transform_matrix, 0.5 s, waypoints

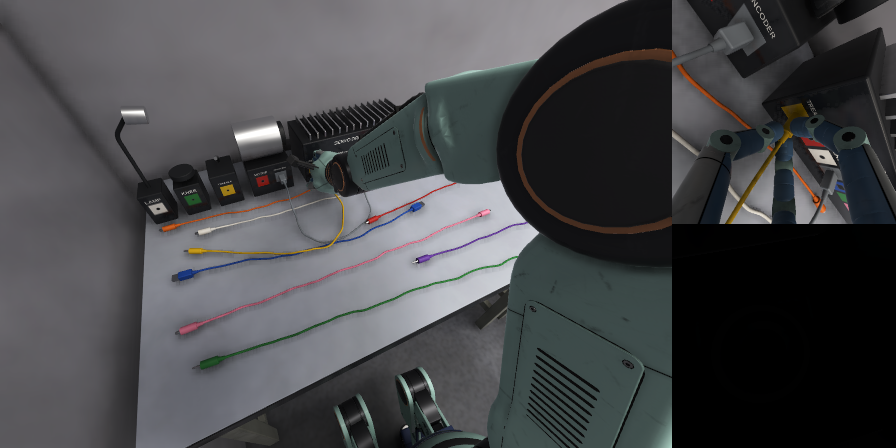R 615 23 49, 81 3 -58, 32 -85 41, 7, tips 0 -9 146, 15 7 146, -8 5 148. Base. Camera 89 181 466, 62 -24 -75, -37 -93 0
matrix: 0.481 0.323 0.815 0.615 0.519 -0.854 0.032 0.023 0.706 0.408 -0.579 0.049; gripper: 0.007; thumb: 0.000 -0.009 0.146; index: 0.015 0.007 0.146; middle: -0.008 0.005 0.148
base: 0.000 0.000 0.000

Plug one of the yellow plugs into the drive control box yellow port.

matrix: 0.477 0.323 0.817 0.619 0.520 -0.853 0.034 0.024 0.708 0.409 -0.576 0.049; gripper: 0.000; thumb: 0.000 -0.003 0.145; index: 0.009 0.010 0.146; middle: 0.001 0.000 0.142
